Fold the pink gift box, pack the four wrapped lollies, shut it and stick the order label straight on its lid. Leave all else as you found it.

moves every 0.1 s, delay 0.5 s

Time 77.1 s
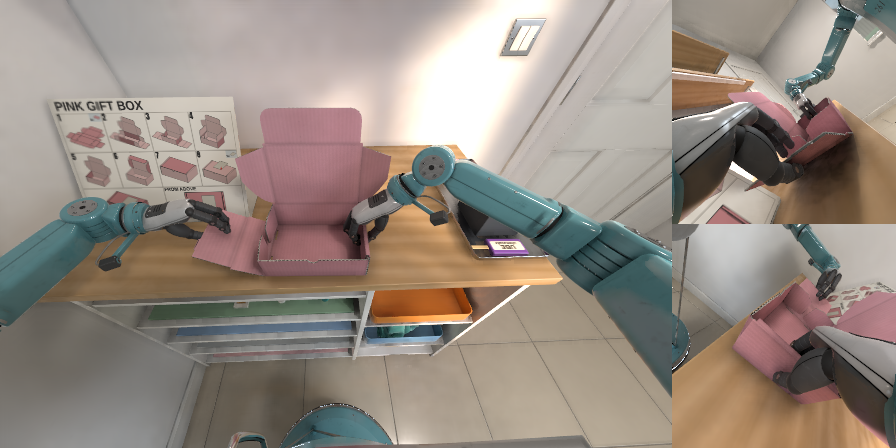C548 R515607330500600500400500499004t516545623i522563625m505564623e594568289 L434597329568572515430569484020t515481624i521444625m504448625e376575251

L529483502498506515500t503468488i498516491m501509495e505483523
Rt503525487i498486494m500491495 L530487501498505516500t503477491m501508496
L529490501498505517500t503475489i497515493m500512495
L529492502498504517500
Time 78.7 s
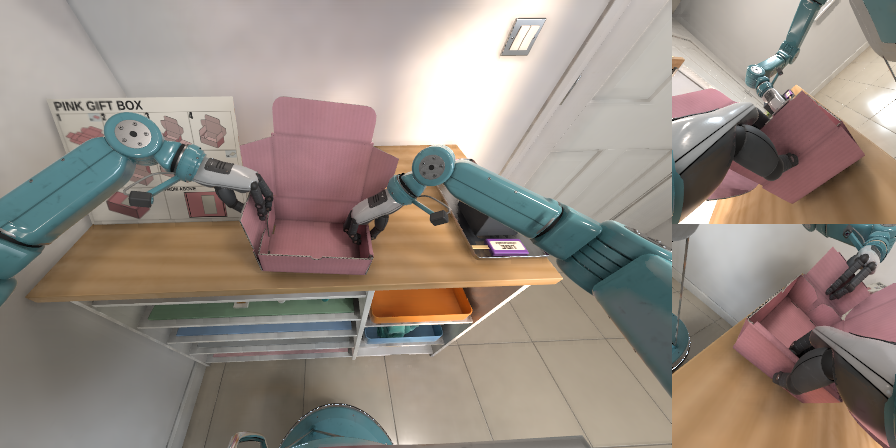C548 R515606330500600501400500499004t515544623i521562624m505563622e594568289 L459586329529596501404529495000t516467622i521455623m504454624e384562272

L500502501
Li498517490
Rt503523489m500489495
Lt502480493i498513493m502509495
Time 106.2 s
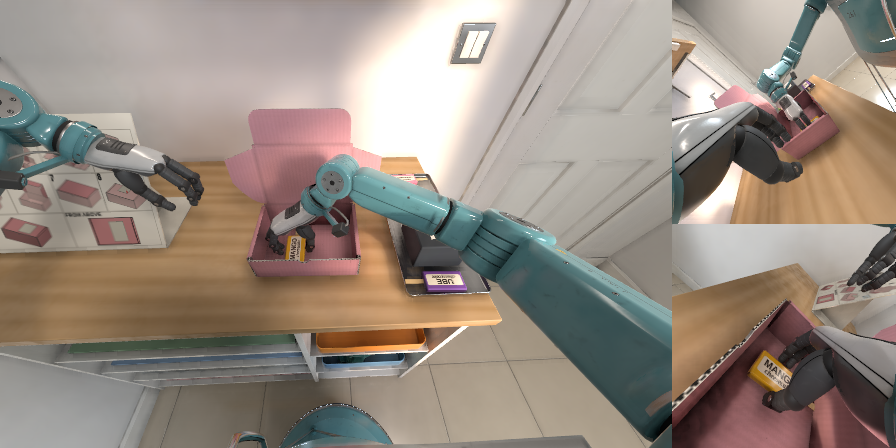C548 R472610326500600500400500498052t514513625i521580625m504580625e560570298 L423575328525597503404525489036t515479624i521428625m504427625e376559263

R524461500500506500500
R541474503499511500500
R553486505499514500500
R557494505500514500500e552498488
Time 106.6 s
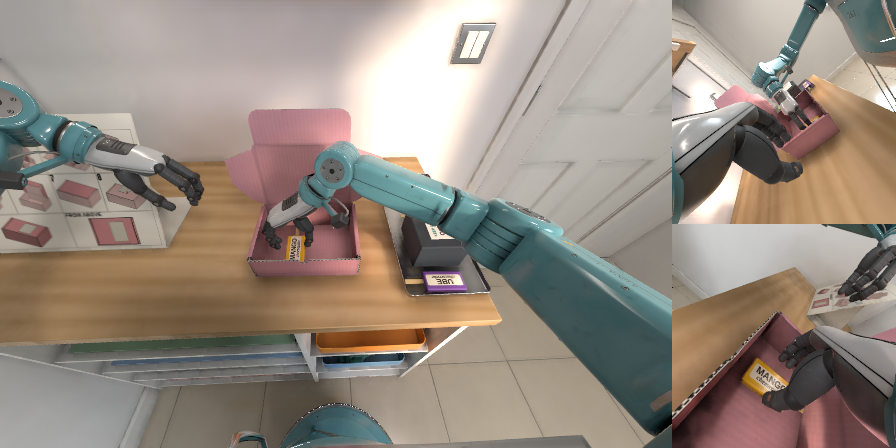C548 R472598325500600500400500497052t515513625i521580625m504580625e561563301 L423575328525597503404525489036t515479624i521428625m504427625e376559263

R557498505500515500500e552498483
R557499506499515500500
R557499506499515499500
R557499506499515499500
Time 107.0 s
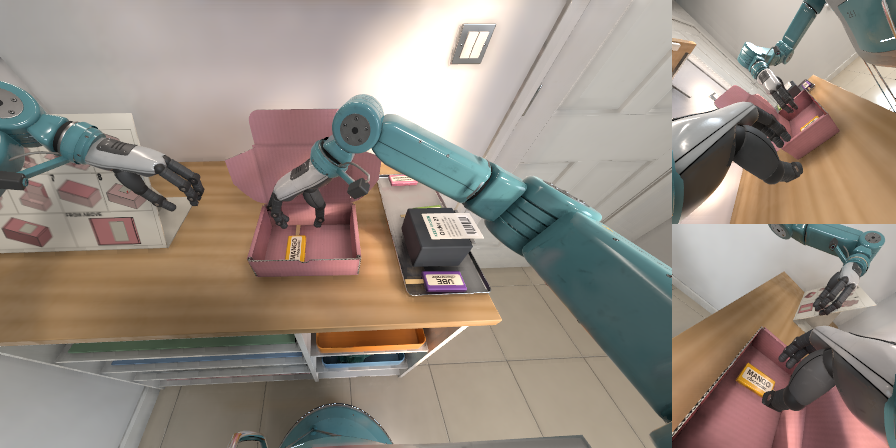C548 R485583325500600500400500509052t515513625i521580625m504580625e575558300 L423575328525597503404526489036t515479624i521428625m504427625e376559263

R556498509499517500500
R555497513500519500500
R547499522500523499500
R537501531500527499500
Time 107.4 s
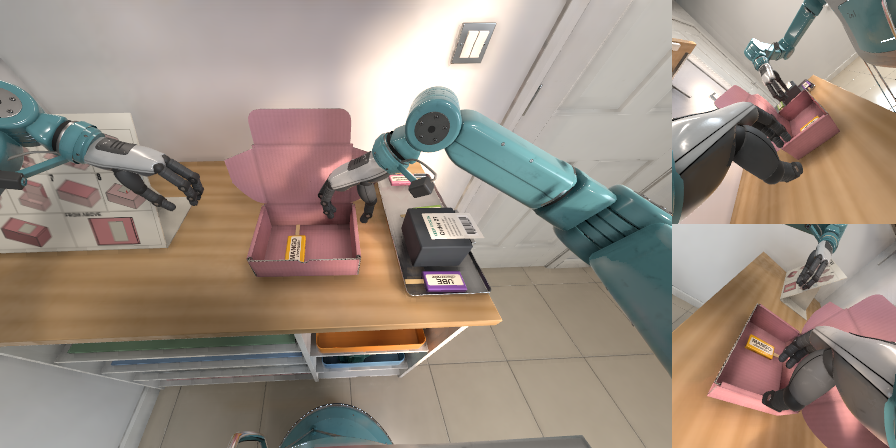C548 R509582328499600500405499530052t515513625i521580625m504580625e596558291 L423575328525597503404526489036t515479624i521428625m504427625e376559263

R528502538500529500500
R522502540500529500500
R519503542500529499500e489496512
R517504545500529499500e485496515
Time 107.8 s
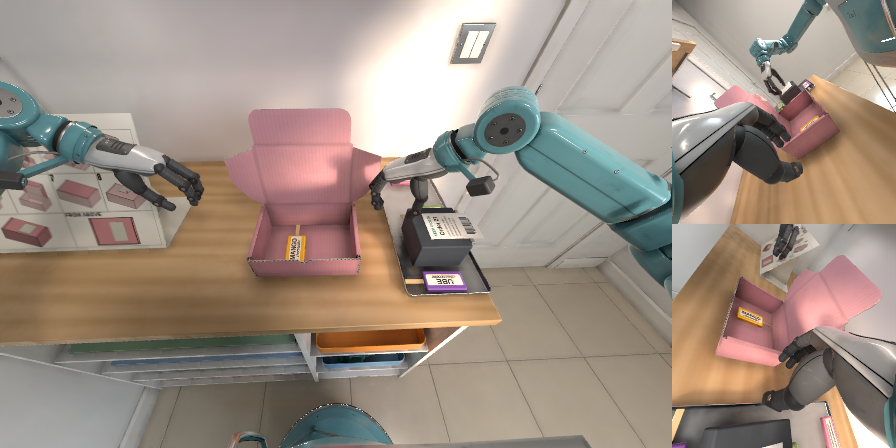C548 R533581332500600500416500555052t515513625i521580625m504580625e610556281 L423575328525597503404526489036t515479624i521428625m504427625e376559263

R514507549501527499500
R511510551501523499500
R507515551501517500500
R503519550501511500500
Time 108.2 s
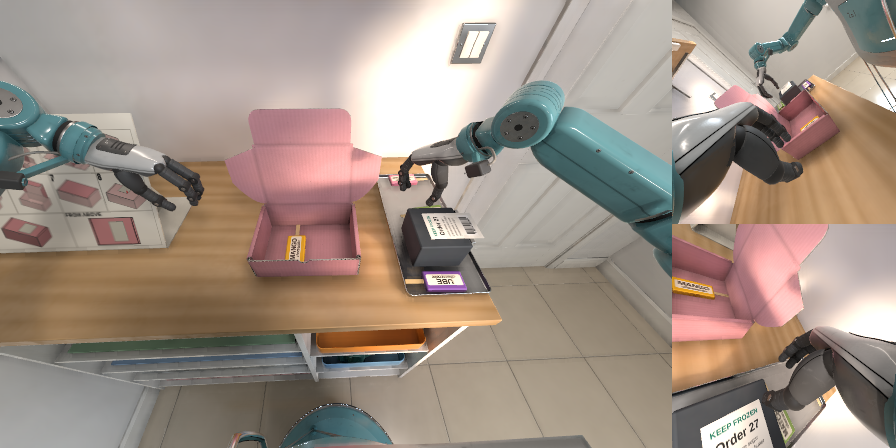C548 R544582348499600499446500584052t515513625i521580625m504580625e609555282 L423575328525597503404525489036t515479624i521428625m504427625e376559263

R501521549501507499500
R499521547501505499500
R498517539501503499500
R498513528501502499500
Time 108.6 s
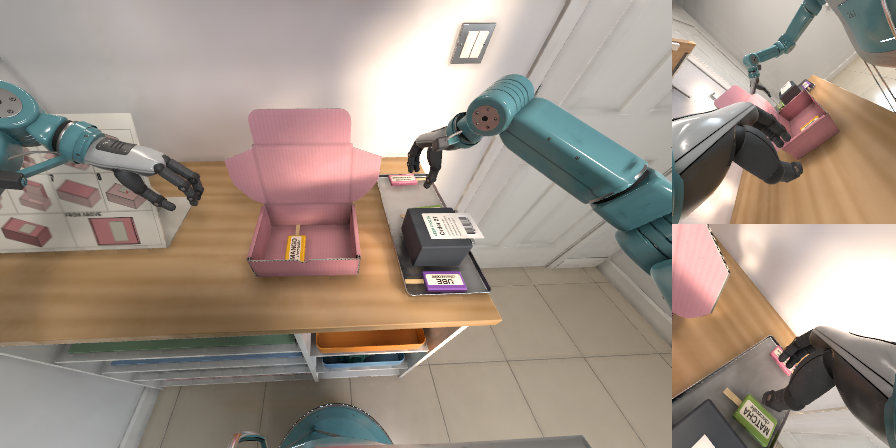C548 R551585369500600499480501598052t515513625i521580625m504580625e598555291 L423575328525597503404525489036t515479624i521428625m504427625e376559263

R499508517
R499505509
hold
R498500501501501500500
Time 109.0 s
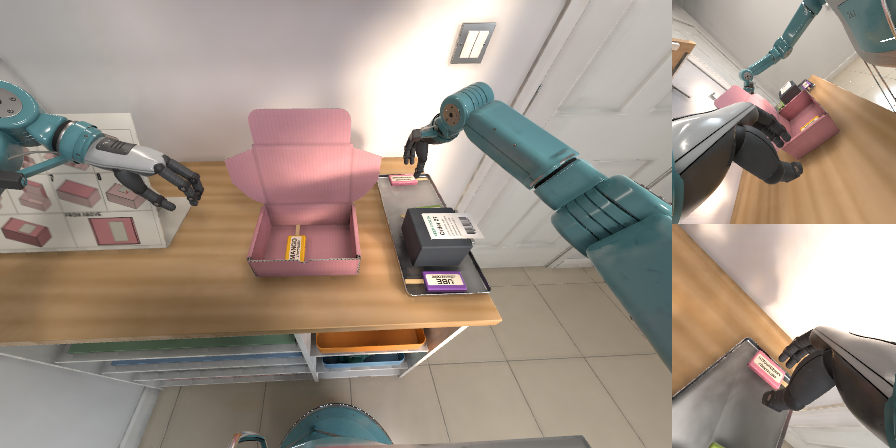C548 R552594389499600498491502600052t515513625i521580625m504580625e580554299 L423575328525597503404525489036t515479624i521428625m504427625e376559262

R499500501
hold
hold
hold
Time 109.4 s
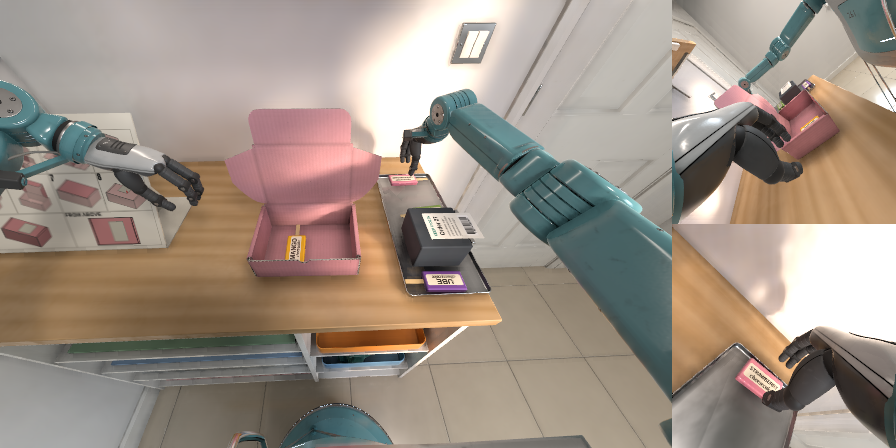C548 R551597395500600499492501600052t515513625i521580625m504580625e572552302 L423575328525597503404525489036t515479624i521428625m504427625e376559263

hold
R499500500
hold
hold
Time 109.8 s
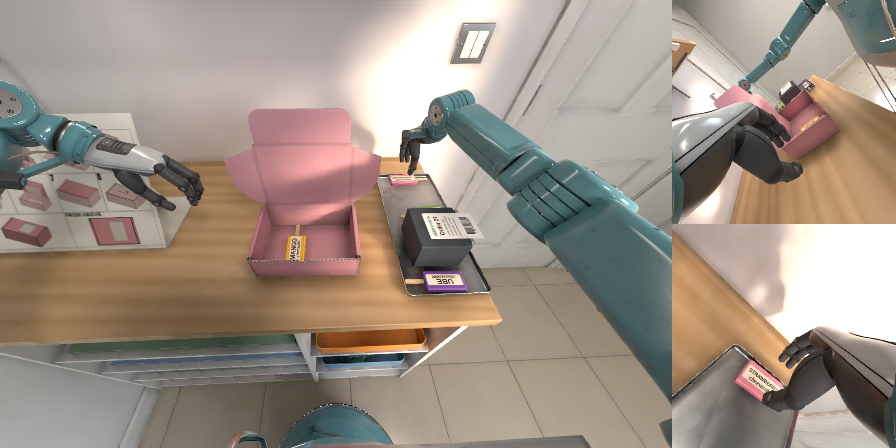C548 R551597395500600500493500600052t515513625i521580625m504580625e572552302 L423575328525597503404525489036t515479624i521428625m504427625e376559263

hold
R499514498
R498526497
R499526497
R499516498
R500510499
R500507500
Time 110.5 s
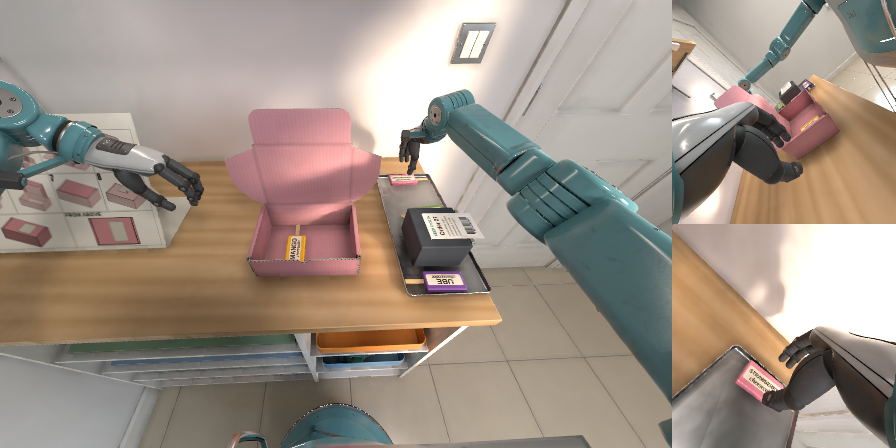C548 R551597396500600500493500600052t515513625i521580625m504580625e572554301 L423575328525597503404525489036t515479624i521428625m504427625e376559263

R500504498
R500503494
R501503492
R502504490e515503496
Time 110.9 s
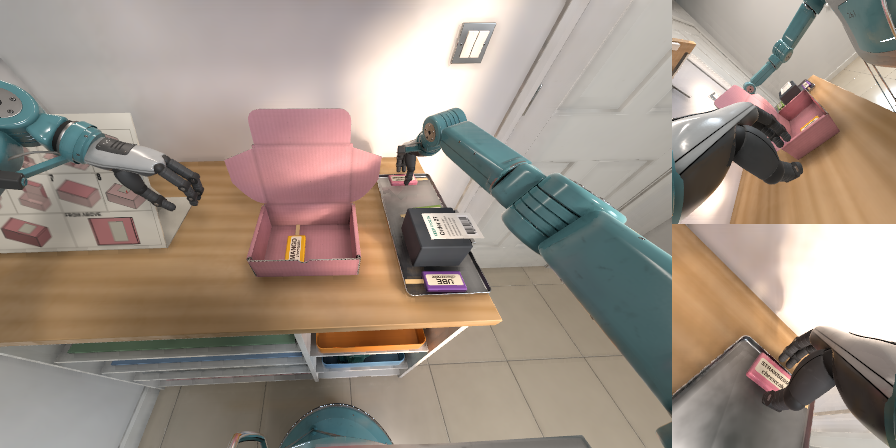C548 R550607394500600500493500600052t515513625i521580625m504580625e572558301 L423575328525597503404525489036t515479624i521428625m504427625e376559263

R502505490i500495500
R501505492i500498500
R500504495
R500503497
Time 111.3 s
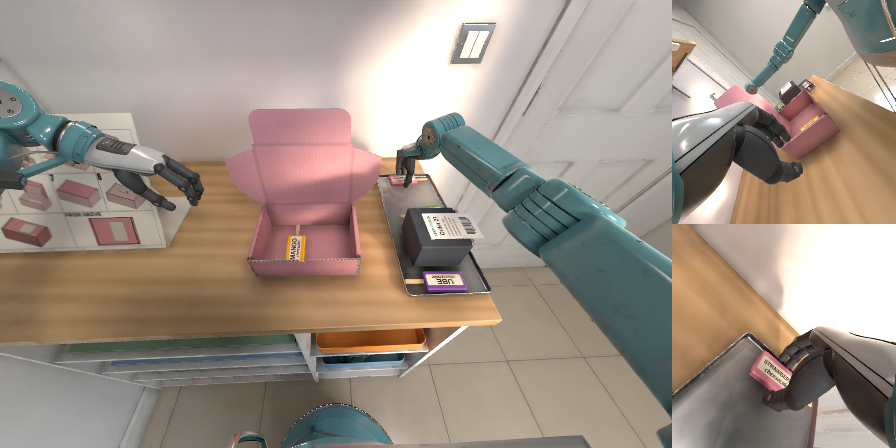C548 R550608393500600501493499600054t515513625i521584625m504580625e575559299 L423575328525597503404525489036t515479624i521428625m504427625e376559263

hold
Ri500501500
hold
hold
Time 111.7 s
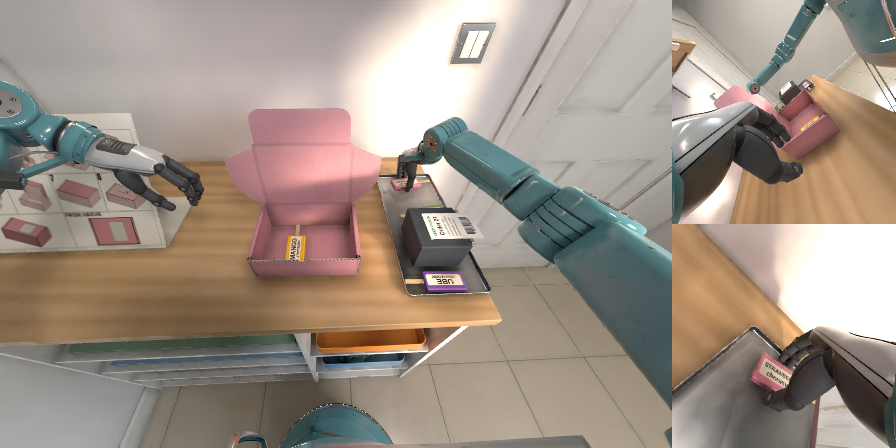C548 R551610390500600500493500600052t515513625i521580625m504580625e580561298 L423575328525597503404526489036t515479624i521428625m504427625e376559263

Rt500505500i500495500m500495500
hold
Rt500505500i500495500m500495500
Rt500499500i500495500m501500500
Rt500499500i500495500
Rt500504499i500498499m500498499
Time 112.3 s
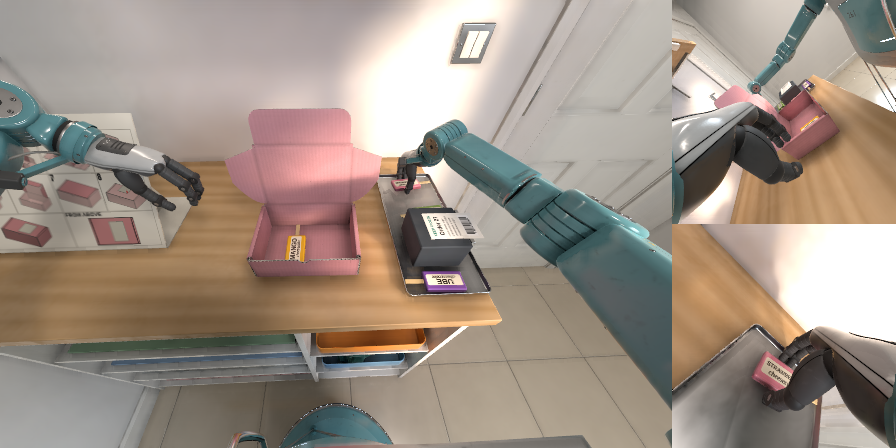C548 R551610389500600500493500600052t515514625i521580625m504580625e580561298 L423575328525597503404525489036t515479624i521428625m504427625e376559263

Rt501514498i499495499m500495499
Rt501521496i499490498m500493499
Rt501521496i499488498
Ri500487497m500492498
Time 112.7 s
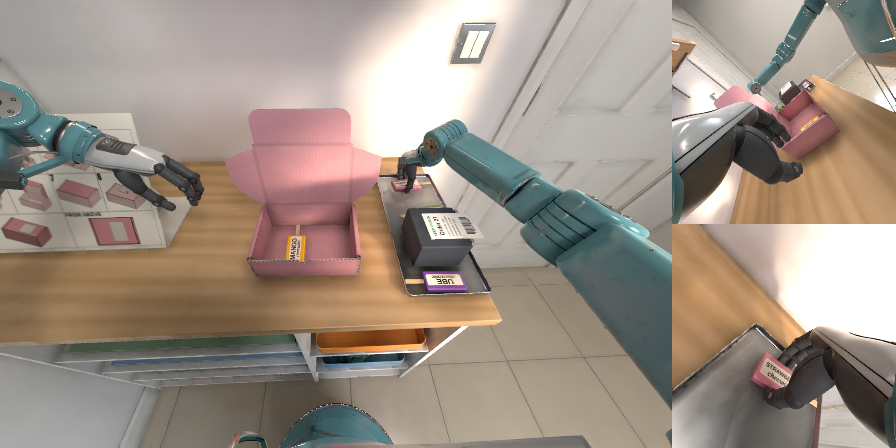C548 R551610389500600500493500600045t515516625i521574626m504577625e580561298 L423575328525597503404525489036t515479624i521428625m504427625e376559263

R500496501
R500488501
R500477501t501520496
R501468501
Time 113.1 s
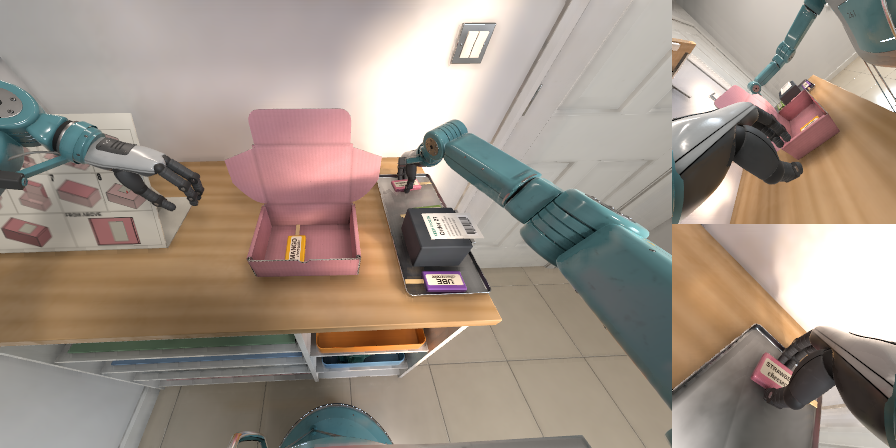C548 R551610389500600500493500600042t515519624i521574625m504576625e580561298 L423575328525597503404525489036t515479624i521428625m504427625e376559263

R500462501
R500461500
R500469499
R500484499
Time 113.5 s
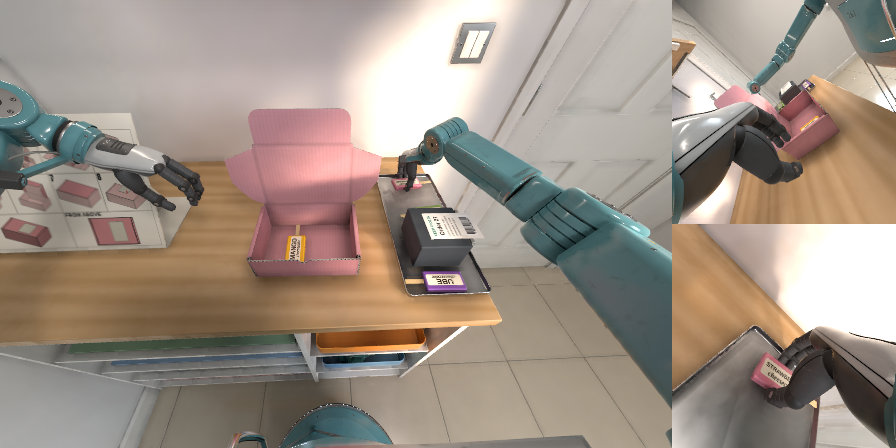C548 R551607389500600500493500600041t515518624i521573625m504575625e581559298 L423575328525597503404525489036t515479624i521428625m504427625e376559262

hold
hold
R499495479500497500500
R499489456500495500500e544505480
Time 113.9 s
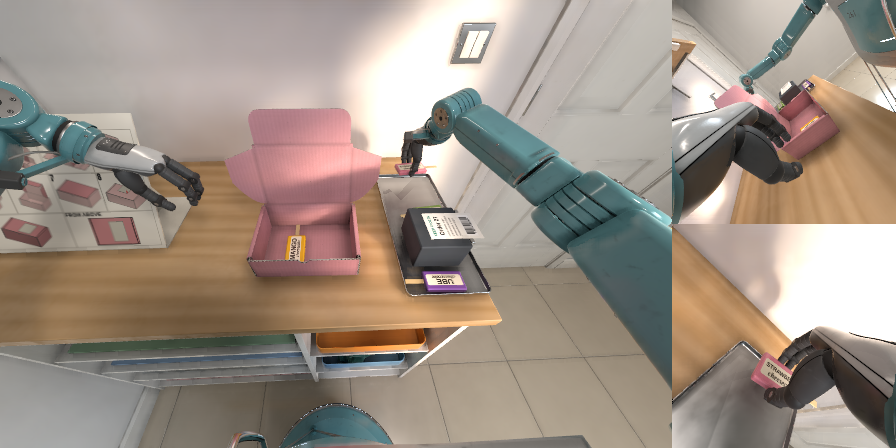C548 R551591390500600500493500600041t515518624i521573625m504575625e581553299 L423575328525597503404525489036t515479624i521428625m504427625e376559263

R500488444500494500500
R498489442499492500500
R494491443499486500500
R490492444499480500500
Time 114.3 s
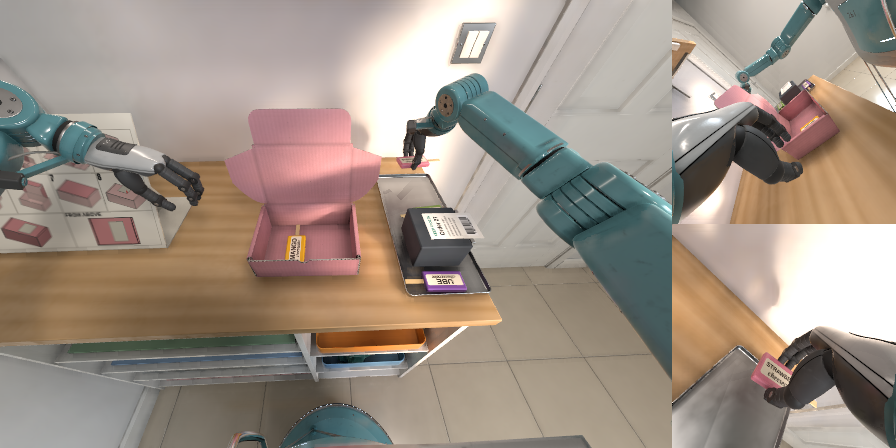C548 R551589389500600500492500600041t515518624i521573625m504575625e585553298 L423575328525597503404525489036t515479624i521428625m504427625e376559262

R485494449499475500500
R482496455498472500500
R481497460498470500500e512497489
R482498463499470501500
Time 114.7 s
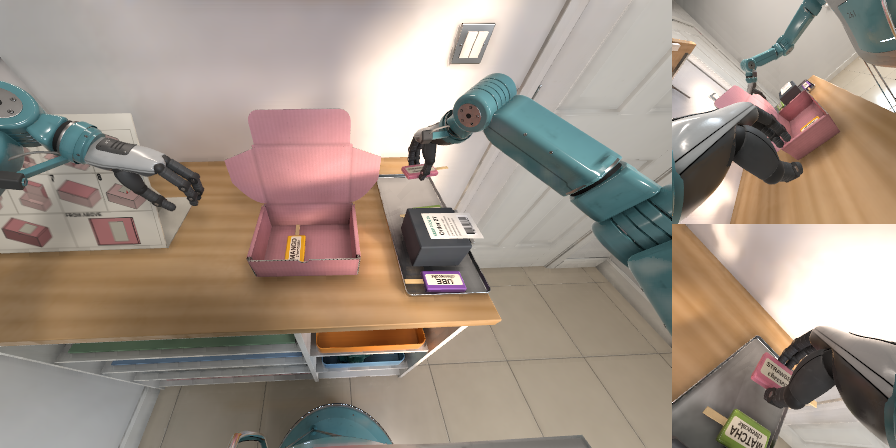C548 R550584366500600501481499598041t515518624i521573625m504575625e603555287 L423575328525597503404526489036t515479624i521428625m504427625e376559263

R480499464499470501500
R475500466499470500500
R465501471499471500500
R455501478499473501500
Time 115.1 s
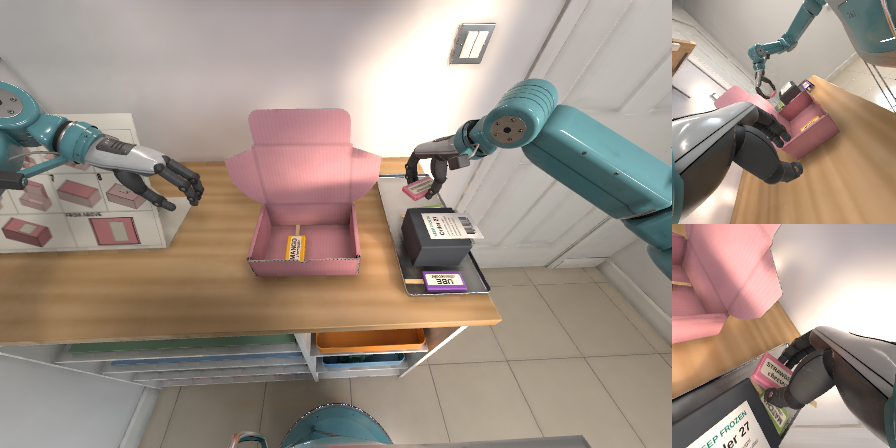C548 R544582345501600501447500585041t515518624i521573625m504575625e611555280 L423575328525597503404526489036t515479624i521428625m504427625e376559263

R448503486499476501500
R445504493500479500500
R443504495500481500500
R443503495500482500500e454500526
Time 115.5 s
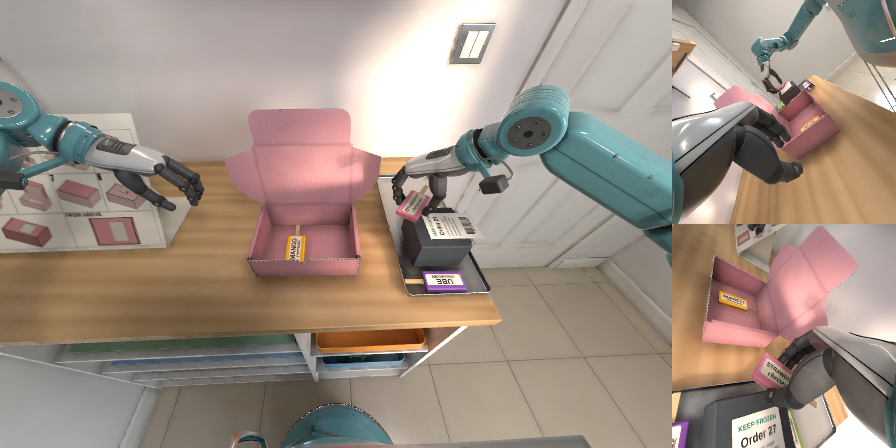C548 R534581331501600501416500555041t515518624i521573625m504575625e610556281 L423575328525597503404525489036t515479624i521428625m504427625e376559263

R447508495500483500500e455501520
R454515497500485500500e459505514
R470528500500490501500
R486540502500495501500
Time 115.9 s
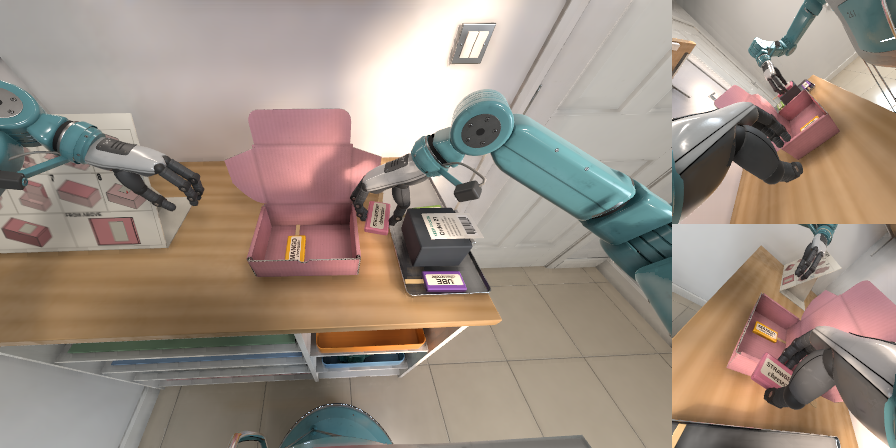C548 R512583325500600500403500523041t515518624i521573625m504575625e593559293 L423575328525597503404525489036t515479624i521428625m504427625e376559263

R497545503
R499542503
R499533502
R499523501
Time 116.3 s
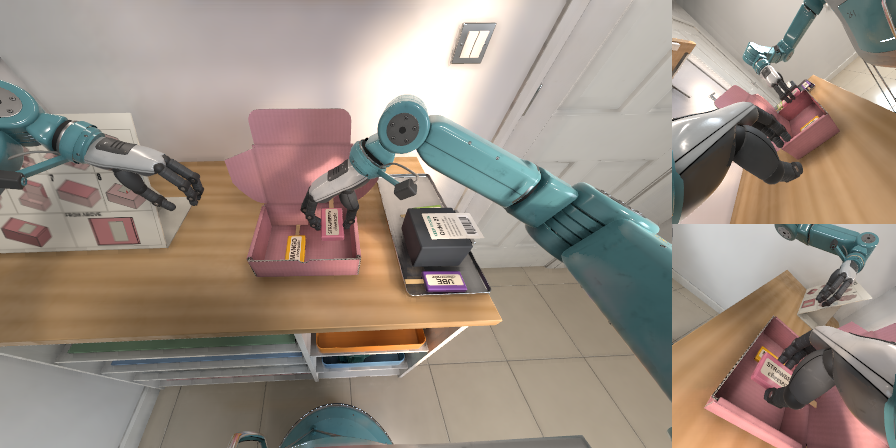C548 R491587323501600500400501500041t515518624i521573625m504575625e577561299 L423575328525597503404525489036t515479624i521428625m504427625e376559263

R500512500
R501504500501500500500
hold
hold
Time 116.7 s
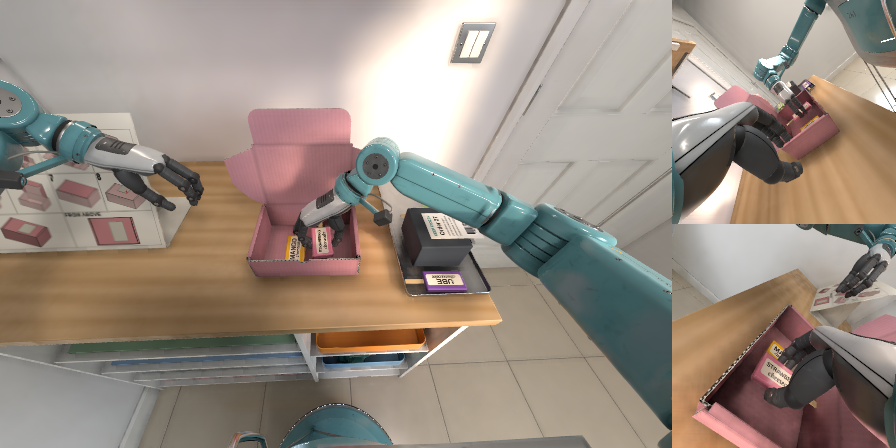C548 R489605325500600499400500497041t515518624i521573625m504575625e575569296 L423575328525597503404525489036t515479624i521428625m504427625e376559263

Rt501517497i499490499m500494499
Rt500506499i500496499m500498499
Rt500499500i500501500m500501500
Rt500499500m500501500
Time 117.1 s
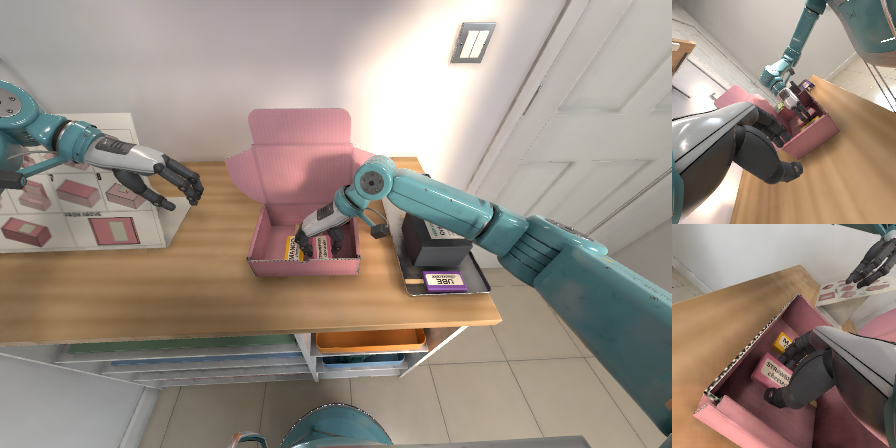C548 R489610325500600500400500497041t515518624i521573625m504575625e575571295 L423575328525597503404525489036t515479624i521428625m504427625e376559263

Rt500499500i500502500m500502500
Rt500499500i500502500m500502500
Rt500499500m500502500
hold
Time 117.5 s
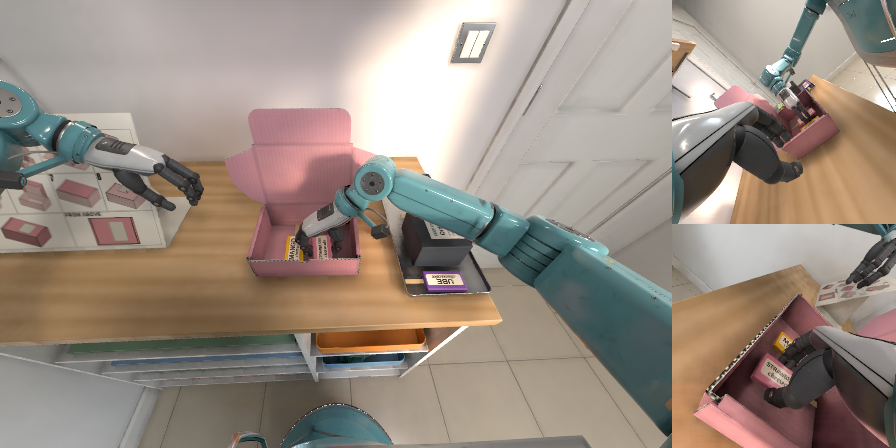C548 R489610325500600500400500497043t515517624i521574625m504576625e576571295 L423575328525597503404525489036t515479624i521428625m504427625e376559263

hold
hold
R499497500
R498483499
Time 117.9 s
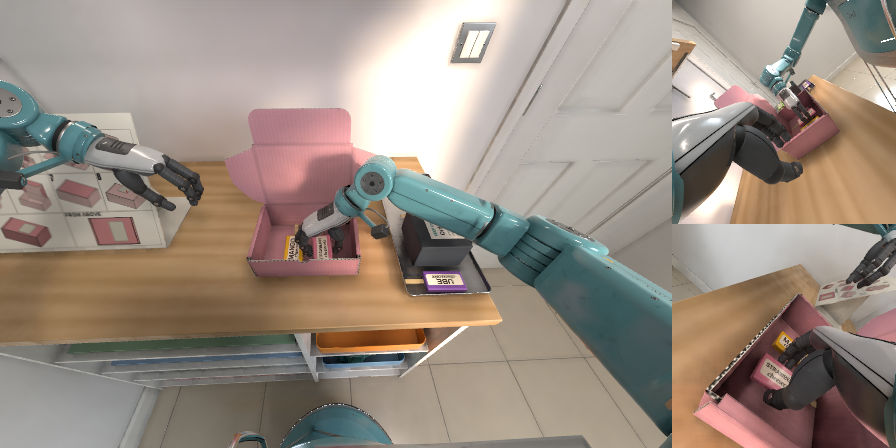C548 R489610325500600500400500497047t515515624i521577625m504578625e576571295 L423575328525597503404525489036t515479624i521428625m504427625e376559263

R498466498i500501500m500499500
R500456497e501476508
R504452497500501500500
R517458499500506500500
R532467502499511500500
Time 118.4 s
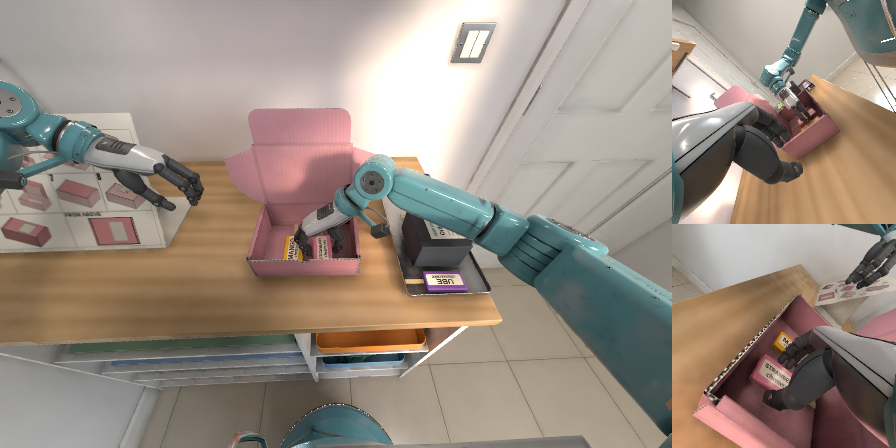C548 R489607325500600500400500497048t515515624i521577625m504579625e575570296 L423575328525597503404525489036t515479624i521428625m504427625e376559262

R545479506499515500500m500501500
R552489509499518500500i500501500
R555496509500519500500
R555497509500519500500
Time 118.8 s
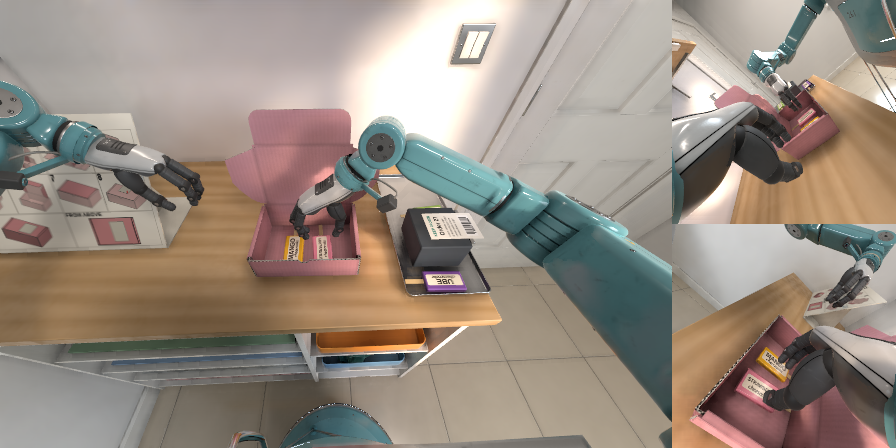C548 R491588324500600501400500501048t515515624i521577625m504578625e578561298 L423575328525597503404526489036t515479624i521428625m504427625e376559263

R554497511500521499500
R552497514499522499500e534491475
R547499518499524500500
R541499522500527500500
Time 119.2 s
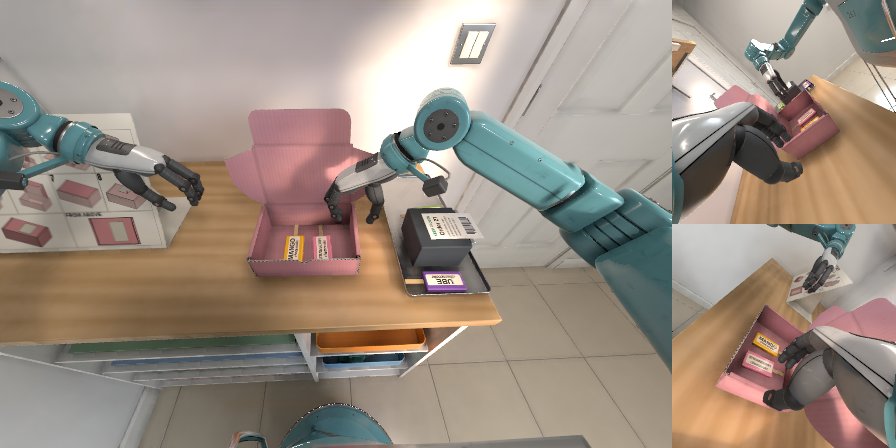C548 R512582327500600500403500526049t515515624i521578625m504579625e596558291 L423575328525597503404526489036t515479624i521428625m504427625e376559263

R534500525500528500500
R528500527500528499500
R524501529500528499500
R523502529500528499500
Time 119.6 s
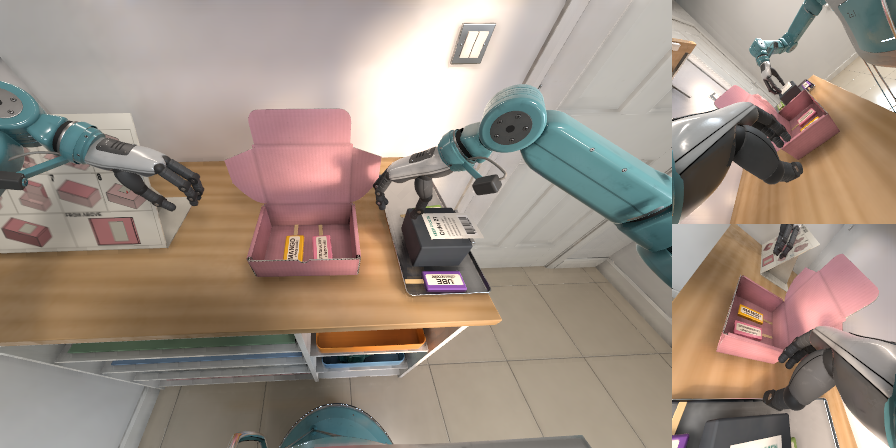C548 R534581333500600500417500555049t515515624i521578625m504579625e610555281 L423575328525597503404526489036t515479624i521428625m504427625e376559263

R523505531500528500500
R523509532501527500500
R520517532501520499500
R515524530501511499500
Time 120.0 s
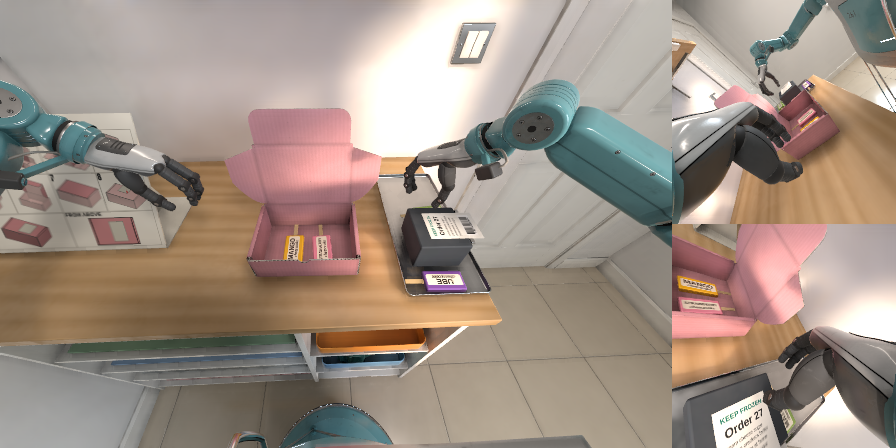C548 R547581344500600499446500584049t515515624i521578625m504579625e613554278 L423575328525597503404525489036t515479624i521428625m504427625e376559263

R510525524
R506522516
R503514509
R502508504
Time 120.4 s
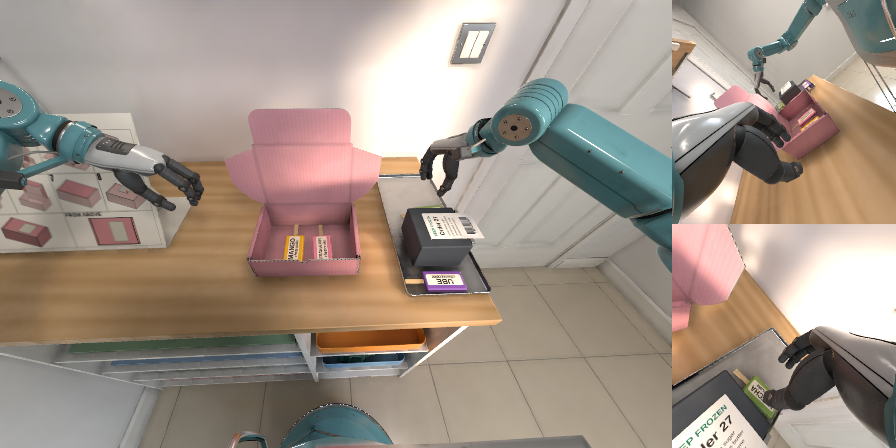C548 R557585357500600499481501598049t515515624i521578625m504579625e609555281 L423575328525597503404525489036t515479624i521428625m504427625e376559263

R501504502
hold
hold
hold
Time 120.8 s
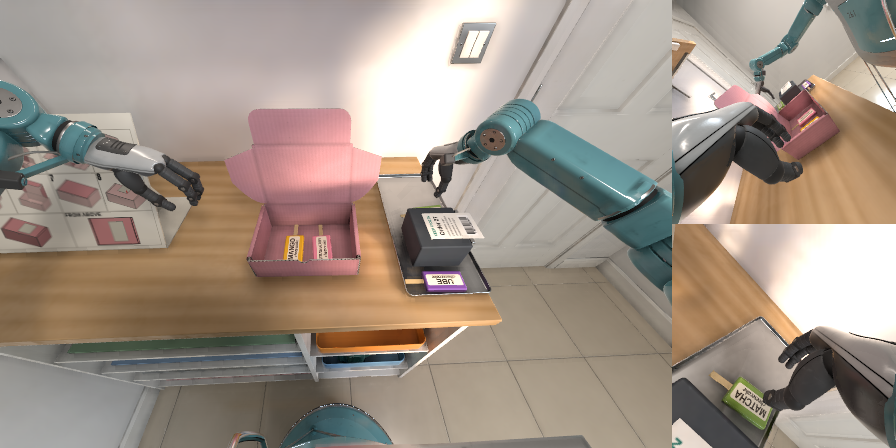C548 R560594365500600500484500599049t515515624i521578625m504579625e607559283 L423575328525597503404525489036t515479624i521428625m504427625e376559263

R500504500t500495500i500505500m500505500e501498500
R500508500t500489500i500511500m500511500
R501510500t500485500i500515500m500515500
R501510499t500483500i500516500m500517500
R501509499t500483498i500513500m500517500
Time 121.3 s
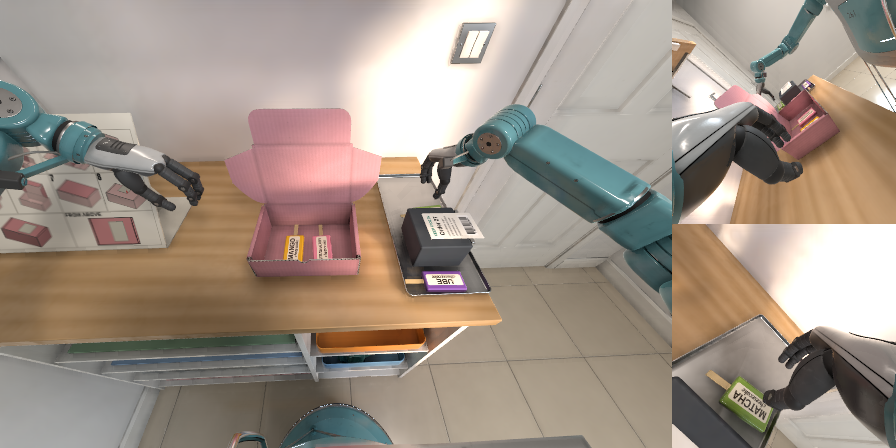C548 R560595366500600500484500599049t515515624i521578625m504579625e606559283 L423575328525597503404525489036t515479624i521428625m504427625e376559263

R501509500i500508499
R501511500i500506499
R501512500
R501514500
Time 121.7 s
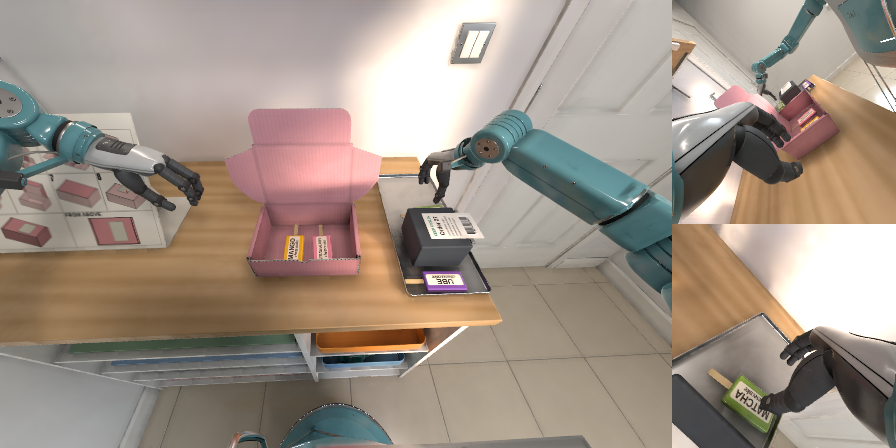C548 R560598366500600500484500599075t515502625i521592625m504592625e607560283 L423575328525597503404525489036t515479624i521428625m504427625e376559263

R500515500
R499516499
R499514499500499500500
R500509499
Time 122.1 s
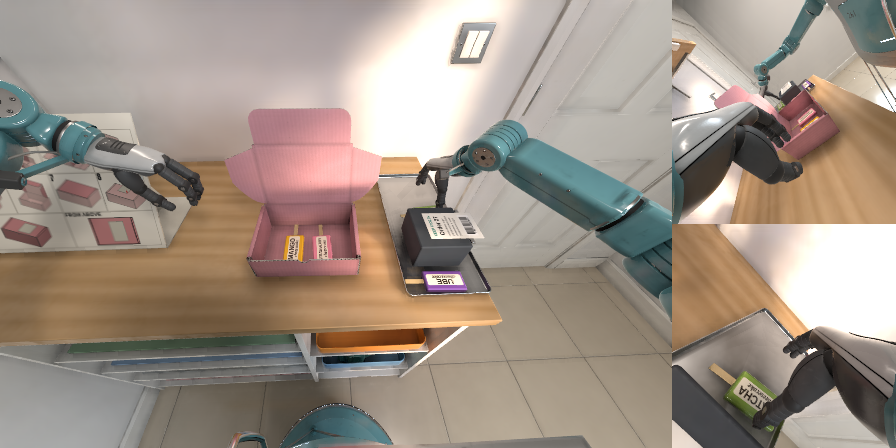C548 R561602365500600500484500599096t515489623i522605624m504606625e607561282 L423575328525597503404525489036t515479624i521428625m504427625e376559263

hold
hold
hold
hold
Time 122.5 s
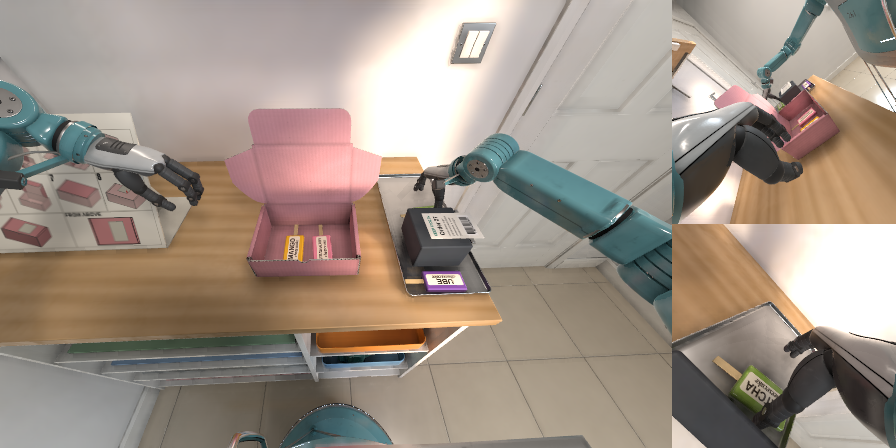C548 R561608365500600500484500599096t515488623i522606624m504606625e607564281 L423575328525597503404525489036t515479624i521428625m504427625e376559263

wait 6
Rt500504501i500499500m500499500
Rt500511502i500495501m500495500
R500501501i500495501
Rt500508501m500495500
Rt500505500i500502499m500495500
Rt500504500m500495500
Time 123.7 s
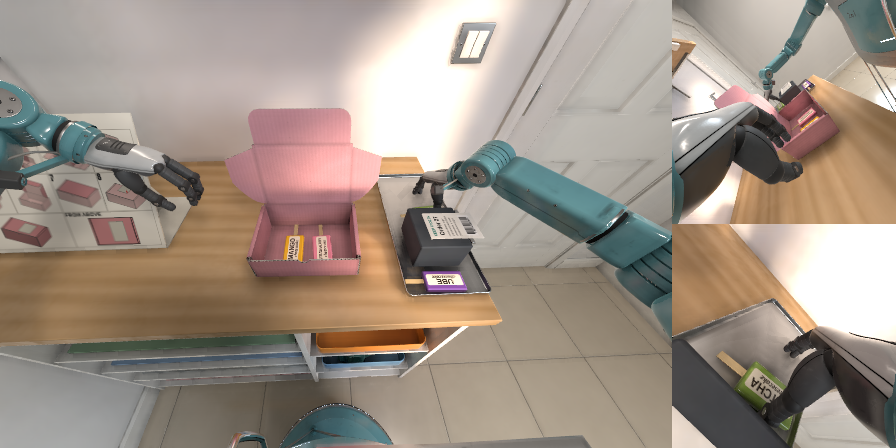C548 R561610365500600500483500599096t515488623i522605624m504606625e607564281 L423575328525597503404525489036t515479624i521428625m504427625e376559263

Rt500504500m500495500
Rt500505500m500495500
Rt500505500i500508498m500495500
Rt500504500m500495500
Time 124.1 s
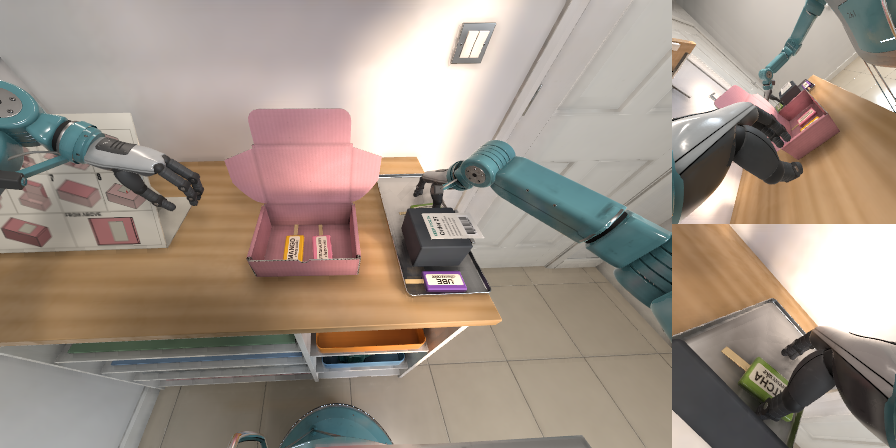C548 R561610365500600500483500599084t515499625i521596627m504600625e606564281 L423575328525597503404525489036t515479624i521428625m504427625e376559263

Rt500504500m500495500
R500500500t500504500m500495500
Rt500504500m500495500
Rt500504500m500495500
